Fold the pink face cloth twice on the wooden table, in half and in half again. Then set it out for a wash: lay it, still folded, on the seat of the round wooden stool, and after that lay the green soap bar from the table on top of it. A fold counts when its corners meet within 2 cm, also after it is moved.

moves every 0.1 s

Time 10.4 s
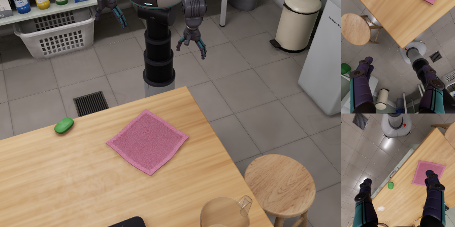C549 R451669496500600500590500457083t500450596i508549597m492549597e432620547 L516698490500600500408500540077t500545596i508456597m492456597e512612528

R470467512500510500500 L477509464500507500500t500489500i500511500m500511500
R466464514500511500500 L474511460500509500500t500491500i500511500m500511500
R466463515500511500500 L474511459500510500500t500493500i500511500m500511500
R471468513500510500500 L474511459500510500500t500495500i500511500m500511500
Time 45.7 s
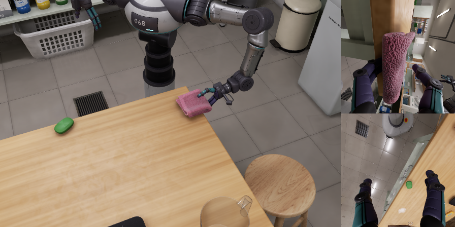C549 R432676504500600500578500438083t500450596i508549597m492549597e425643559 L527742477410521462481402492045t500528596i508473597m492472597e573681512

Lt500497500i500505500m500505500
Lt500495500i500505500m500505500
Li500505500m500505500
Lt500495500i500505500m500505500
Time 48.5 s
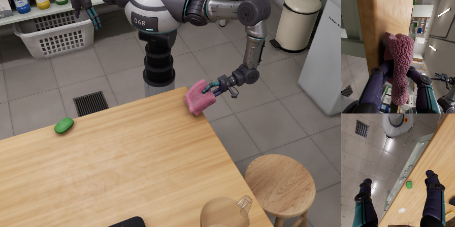C549 R432676504500600500578500438083t500450596i508549597m492549597e424643559 L531732477410522463479403492006t500513598i508496598m492495598e568671511

L526466489503506491500e470468494
L533467483505511485500e471475494
L536476480506515479500
L537487480506518475500
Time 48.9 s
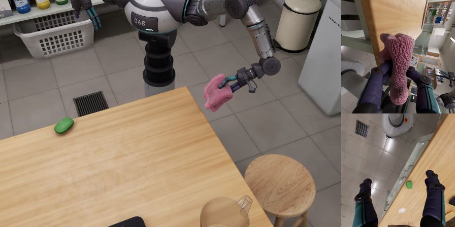C549 R432676504500600500578500438083t500450596i508549597m492549597e424643559 L546720470414548481453412491006t500512597i508495598m492495598e556661508

L536496480505518473500
L534501481503518472500
L531506483500518472500
L529510484498518473500
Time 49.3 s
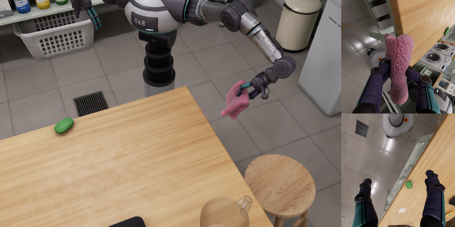C549 R432676504500600500578500438083t500450596i508549597m492549597e424643559 L561722463440580504421439506005t500511597i508494599m492494599e552667501

L527513485496518473500
L525514486495518473500
L524515487493518473500
L524517487491518474500i500514493
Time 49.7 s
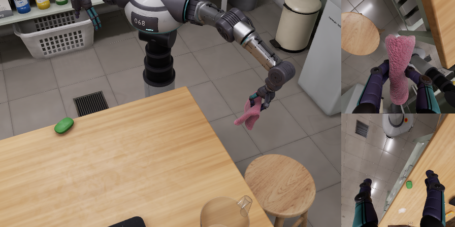C549 R432676504500600500578500438083t500450596i508549597m492549597e424643559 L573729457478597507409477533005t500510596i508494599m492494599e549674496

L523517488489518474500t500486494
L523517488487518475500
L524518488486518476500
L525519488485518477500
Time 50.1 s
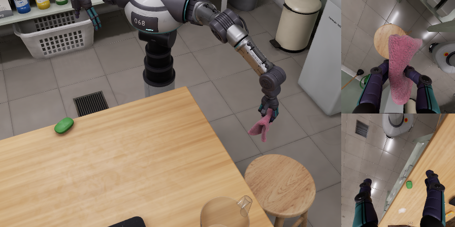C549 R432676504500600500578500438083t500450596i508549597m492549597e424643559 L584737451515598489420518558005t500510596i508494599m492494599e544673494

L526519488483518478500
L528520488481518479500
L530522487479519481500
L531522486479518483500
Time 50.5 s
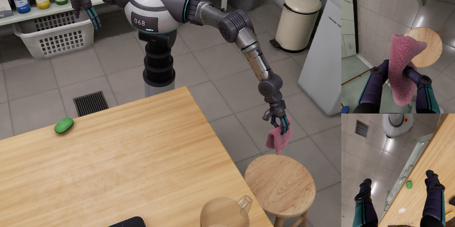C549 R432676504500600500578500438083t500450596i508549597m492549597e424643559 L596747445534583455449556565005t500509596i508494599m492494599e551675496

L526519487483514487500
L521515489487511490500
L518514490488509493500
L518513491489508494500
